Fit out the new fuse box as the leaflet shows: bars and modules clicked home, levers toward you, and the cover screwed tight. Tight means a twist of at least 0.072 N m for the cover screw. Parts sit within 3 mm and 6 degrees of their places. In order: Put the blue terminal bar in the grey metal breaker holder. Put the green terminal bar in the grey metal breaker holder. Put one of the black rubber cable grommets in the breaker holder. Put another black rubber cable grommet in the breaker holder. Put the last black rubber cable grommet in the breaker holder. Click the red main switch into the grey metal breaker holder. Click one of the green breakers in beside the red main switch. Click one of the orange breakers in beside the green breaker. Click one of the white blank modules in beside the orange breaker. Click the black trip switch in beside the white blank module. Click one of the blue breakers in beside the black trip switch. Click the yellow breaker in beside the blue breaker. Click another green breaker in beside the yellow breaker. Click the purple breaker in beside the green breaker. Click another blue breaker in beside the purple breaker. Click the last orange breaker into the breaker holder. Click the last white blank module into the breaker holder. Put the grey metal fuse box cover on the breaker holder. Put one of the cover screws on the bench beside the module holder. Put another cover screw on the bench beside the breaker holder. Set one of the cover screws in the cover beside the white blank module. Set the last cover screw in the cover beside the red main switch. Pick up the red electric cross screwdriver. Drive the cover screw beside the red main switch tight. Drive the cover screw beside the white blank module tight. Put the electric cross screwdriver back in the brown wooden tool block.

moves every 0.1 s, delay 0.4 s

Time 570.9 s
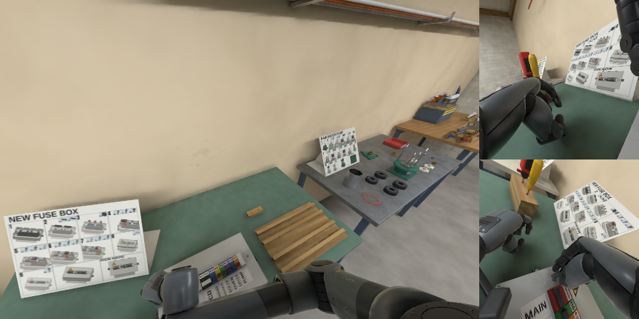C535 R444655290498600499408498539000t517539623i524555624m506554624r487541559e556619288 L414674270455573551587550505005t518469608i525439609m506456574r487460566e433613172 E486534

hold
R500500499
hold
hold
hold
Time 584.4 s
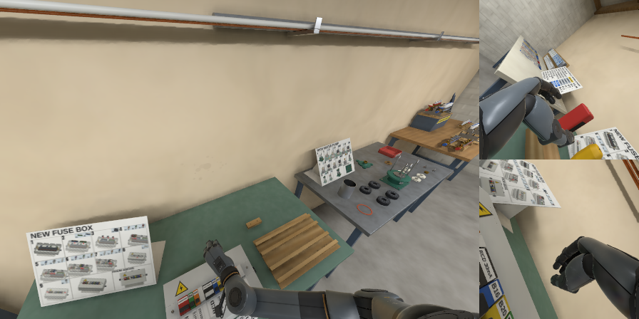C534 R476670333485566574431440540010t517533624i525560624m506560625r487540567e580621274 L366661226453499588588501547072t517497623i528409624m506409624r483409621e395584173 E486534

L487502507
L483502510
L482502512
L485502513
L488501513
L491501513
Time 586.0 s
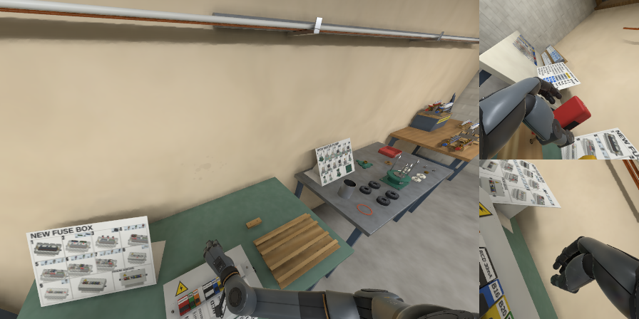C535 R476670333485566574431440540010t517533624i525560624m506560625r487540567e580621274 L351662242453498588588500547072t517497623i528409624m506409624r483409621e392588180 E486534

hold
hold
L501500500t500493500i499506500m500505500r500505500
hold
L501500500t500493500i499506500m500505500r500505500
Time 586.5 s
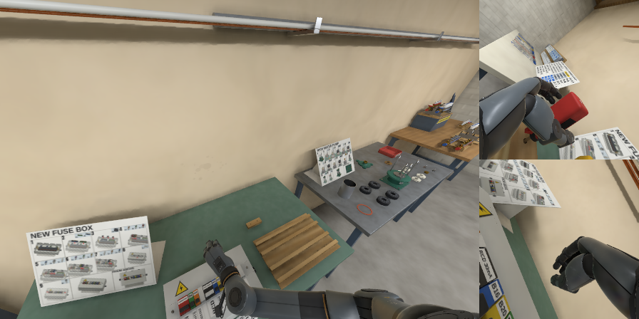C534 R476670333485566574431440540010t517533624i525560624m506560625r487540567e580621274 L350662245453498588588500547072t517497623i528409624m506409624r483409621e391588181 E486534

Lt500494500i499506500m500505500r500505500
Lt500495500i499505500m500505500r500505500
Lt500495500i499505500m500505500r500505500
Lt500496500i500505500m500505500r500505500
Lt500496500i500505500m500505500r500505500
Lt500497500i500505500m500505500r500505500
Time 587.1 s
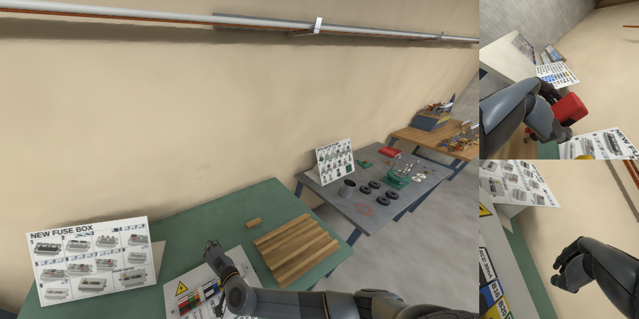C535 R476670333485566574431440540010t517533624i525560624m506560625r487540567e580621274 L350662245453498588588500547054t517488623i527419624m506417625r484417621e391588181 E486534

Lt500496500i500505500m500505500r500505500
Lt500501500i500504500m500505500r500505500
Li500504500m500505500r500505500
Li500499500m500505500r500505500
Lm500505500r500505500
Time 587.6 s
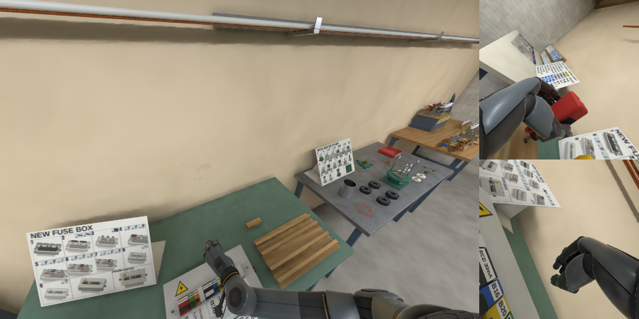C535 R476670333485566574431440540010t517533624i525560624m506560625r487540567e580621274 L350662245453498588588500547042t517483623i526426625m506425625r485424621e391588181 E486534

Lt501491499i500504499m500502499r500505500
L500498500t502474495i499514497m500505498r500503499
L501495500t503461489i498521494m500509496r500505499
L501493500t504460487i498520494m500511496r501507498
L500491500t505460487i498522494m500513496
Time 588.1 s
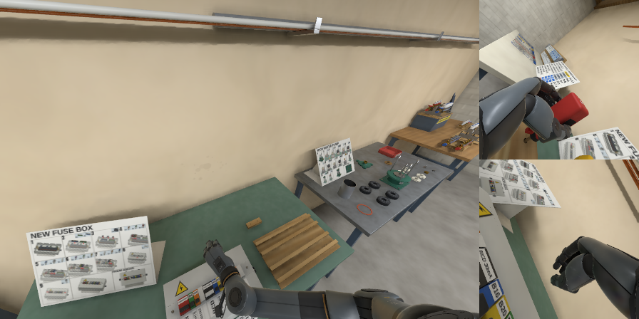C534 R476670333485566574431440540010t517533624i525560624m506560625r487540567e580621274 L350662245453498588588500547041t517486623i526427624m506430625r485430621e391588181 E486534

L500490501
L501490501
L501488500i498521493
L500485499
L500482500
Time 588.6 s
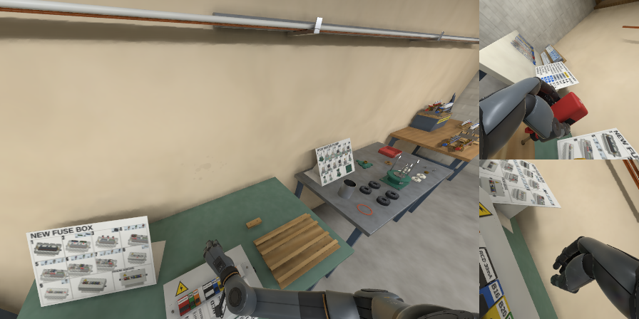C535 R476670333485566574431440540010t517533624i525560624m506560625r487540567e580621274 L350659245453499588588500547036t516482623i526431625m506430625r485430621e390585180 E486534

L501481499
L501481500
L500482500
L500481500
L501481500
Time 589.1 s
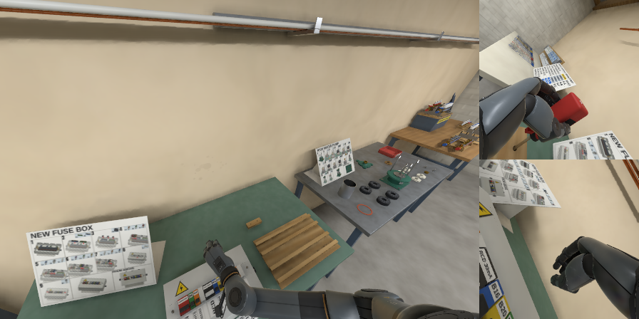C535 R476670333485566574431440540010t517533624i525560624m506560625r487540567e580621274 L350651245453499588588500547036t516483623i526431624m506430625r485430621e388578180 E486534

L501484500
L500487501
hold
L501497500
hold
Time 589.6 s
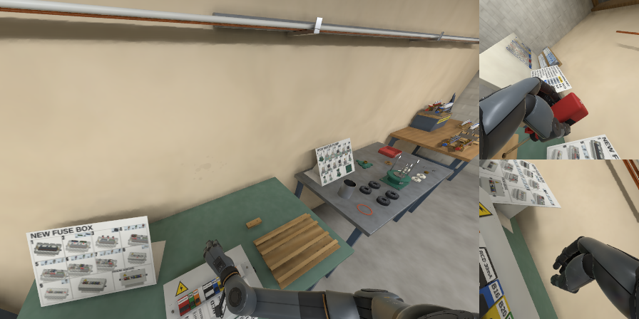C535 R476670333485566574431440540010t517533624i525560624m506560625r487540567e580621274 L350642245453499588588500547036t516483623i526431624m506430625r485430621e385568180 E486534

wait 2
Lt506459486
R500500500 L502499498
R499501499 L505498495
R497501498 L510497491500502500500
R495501497 L516496487500503501500
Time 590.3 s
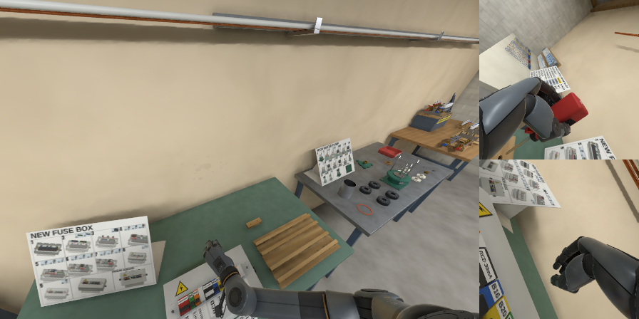C535 R476670333485566574431440540010t517533624i525560624m506560625r487540567e580621274 L350640245453499588588500547036t516483623i526431624m506430625r485430621e385567181 E486534

R494502496 L520495484500504501500
R494502496 L521495483500504500500
R494502497 L522495487500506500500
R494503497 L526496495500507500500
R493503497 L529496503501509500500
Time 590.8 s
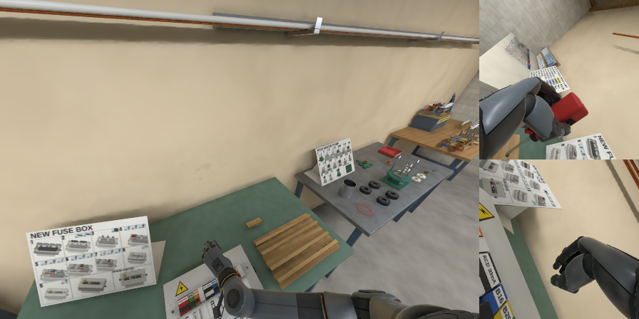C535 R474671332485566574431440540010t517533624i525560624m506560625r487540567e578622273 L357639240456499590590501544036t517483623i526431625m506430625r485430621e385564179 E486534

R493502497 L531497511501511500500
R494502497 L533498516500512500500
R494502496 L534498518500513500500
R494502496 L534498519500513500500
R494502497 L534498521500514501500
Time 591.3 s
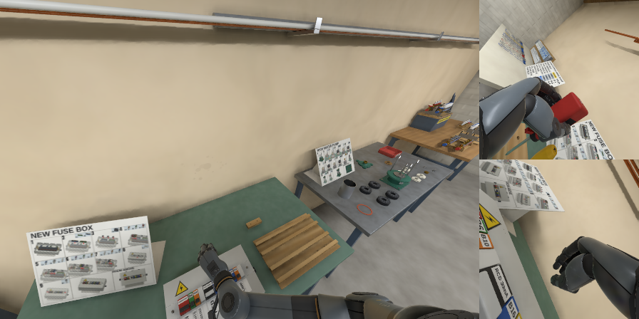C534 R470673330485566574431440540010t517533624i525560624m506560625r487540567e575623273 L371637239470498595595500530036t517483623i526431625m506430625r485430621e386563178 E486534

R494502497 L535498523500514500500
R494502496 L535499526500515500500e497508507
R494503496 L534500528500515500500e497509508
R494503497 L534500527500515500500
R493502497 L534500527500515500500
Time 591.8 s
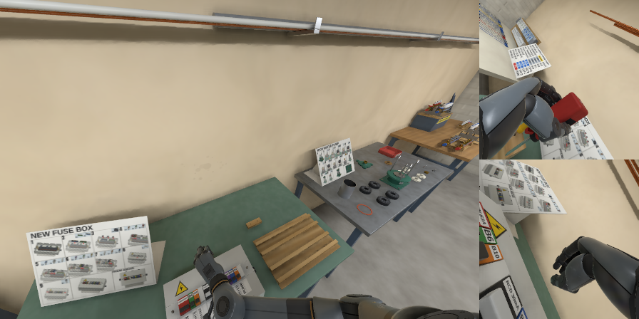C534 R467674328485566574431440540010t517533624i525560624m506560625r487540567e571625272 L390637250493498600600501507036t517483623i526431625m506430625r485430621e386567179 E486534

R494503496 L535500528500515500500
R494502496 L535499529500515500500
R494502496 L535499529500515500500
R494502497 L533500527499514500500
R494502497 L529501524499512500500
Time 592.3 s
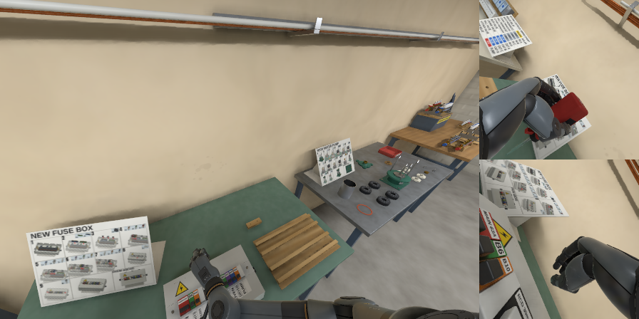C535 R464676326485566574431440540010t517533624i525560624m506560625r487540567e568626271 L410637265520498598598501480036t517483623i526431625m506430625r485431621e385573182 E486534

R494501497 L525502521500510500500
R496501497 L522502518500507500500
L521502515500506500500
L520503515500505500500
R500500500 L519503515499505500500
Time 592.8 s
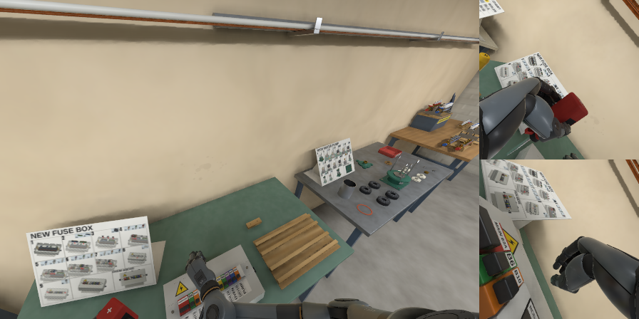C535 R460677325485566573431440540010t517533624i525560624m506560625r487540567e564627270 L427638278542498591591501458036t517483623i526431625m506431625r485431621e385580186 E486534

L519502514499505500500
L516502511500504500500
L511502508500503500500
L507501505
hold
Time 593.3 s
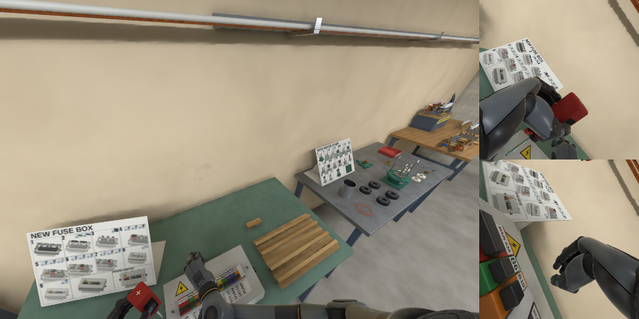C535 R459677324485566573431440540010t517533624i525560624m506560625r487540567e564627270 L438639286550498587587500450036t517483623i526431625m506431625r485431621e387588189 E486534

hold
hold
L500499500
E502502
E519517
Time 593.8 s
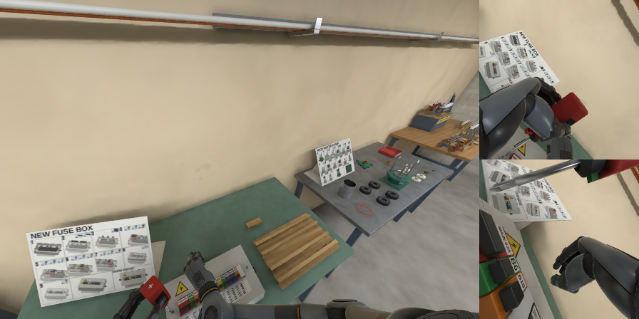C535 R459677324485566573431440540010t517533624i525560624m506560625r487540567e564627270 L441640289552498585585500448036t517483623i526431625m506431625r485431621e388591190 E486534

E548544
E580572
E600591
E600591
E579572
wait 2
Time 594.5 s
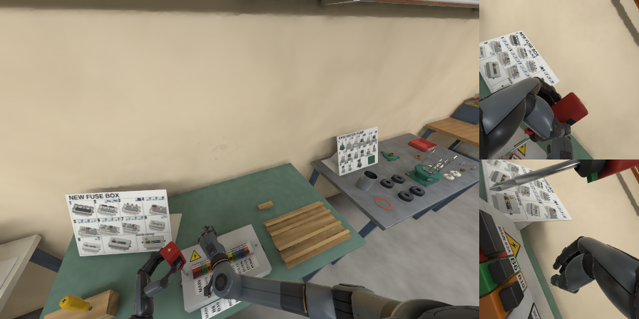C546 R481673333501566575441440554010t517533624i525560624m506560625r487540567e571623258 L455636302569498572572500431036t517483623i526431625m506431625r485431621e382587217 E498545

hold
hold
hold
hold
hold
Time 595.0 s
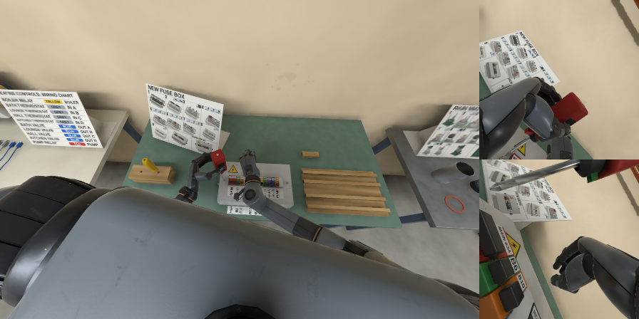C563 R516667338525566571462440570010t517533624i525560624m506560625r487540567e577617238 L481630317589498546546500411036t517483623i526431625m506431625r485431621e385581260 E517563

L500501500
L501503501
L501505501
L501505501
L501504501
L501503501
hold
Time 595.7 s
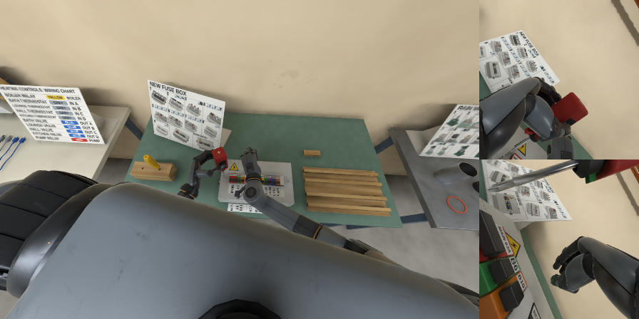C563 R516667338526566571462440570010t517533624i525560624m506560625r487540567e577617238 L482631318589498545545500411036t517483623i526431625m506431625r485431621e385582261 E517563

L500500500
hold
hold
L500501500
hold
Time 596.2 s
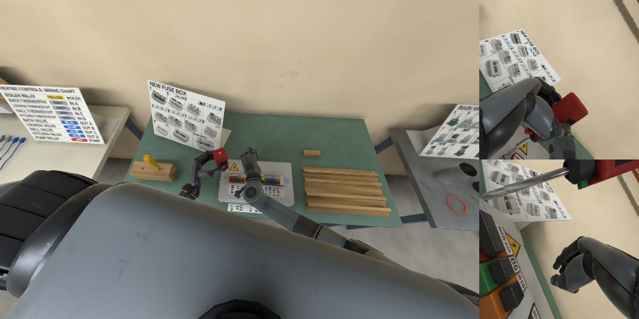C563 R516667338526566571462440570010t517533624i525560624m506560625r487540567e577617237 L482633318589498545545500411036t517483623i526431625m506431625r485431621e386583261 E517563

L500502499
L500502499
hold
L500501500
hold
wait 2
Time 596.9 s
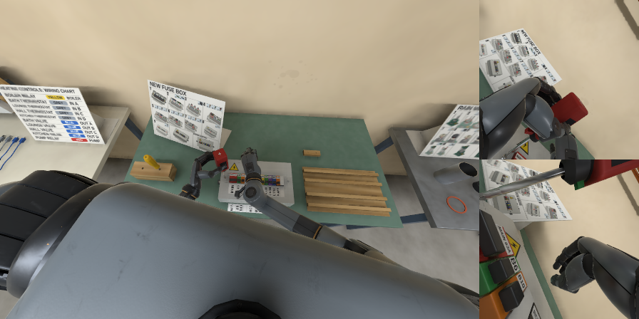C563 R516667338526566571462440570010t517533624i525560624m506560625r487540567e577617237 L482635318589498545545500411036t517483623i526431625m506431625r485431621e386584261 E517563

hold
hold
L500500499t506459486m500511497r500505499
hold
hold
L500499499
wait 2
L501500500
hold
L500501500
hold
L500502500
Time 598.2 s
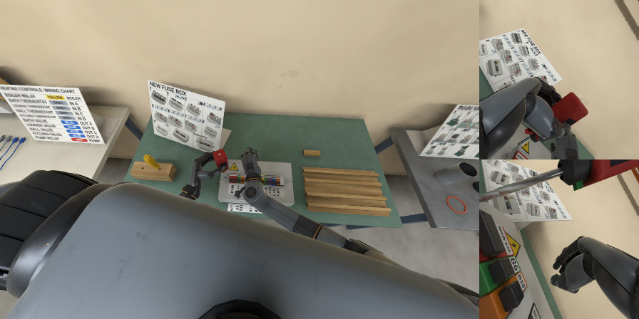C563 R516667338526566571462440570010t517533624i525560624m506560625r487540567e577617237 L482635318589498545545500411036t517483623i526431625m506430625r485430621e386584261 E517563

hold
hold
hold
hold
hold
hold
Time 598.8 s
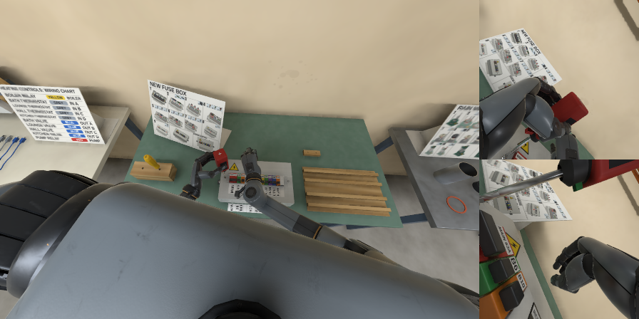C563 R516667338526566571462440570010t517533624i525560624m506560625r487540567e577617238 L482635318589498545545501411036t518483623i526431625m506430625r485430621e387585261 E517563

hold
hold
hold
hold
hold
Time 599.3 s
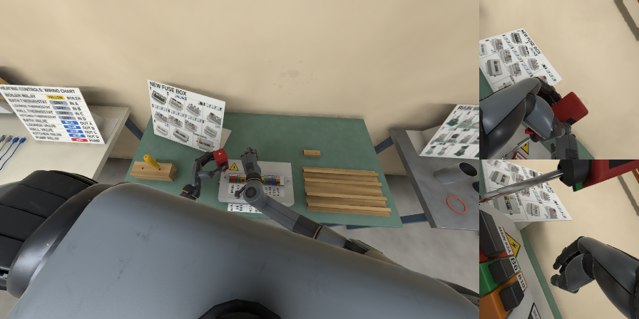C563 R516667338526566571462440570010t517533624i525560624m506560625r487540567e577617238 L482635318589498545545501411036t518483623i526431625m506430625r485430621e387585261 E517563

hold
hold
hold
hold
hold
